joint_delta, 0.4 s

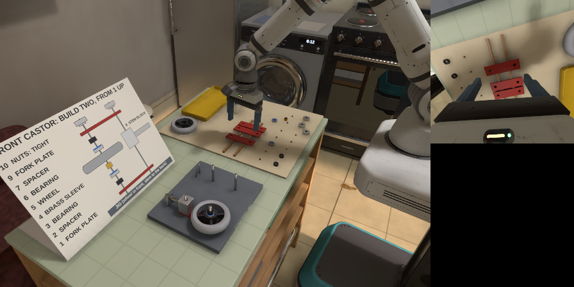R joints -22 33 105 1 41 -65, 547 198 887, 0 1 -100, 100 -6 0, 95. Torso joints 480. Camera 87 975 1453, 48 -65 -59, -80 -59 -1

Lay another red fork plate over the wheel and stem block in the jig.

R581505531492463327514
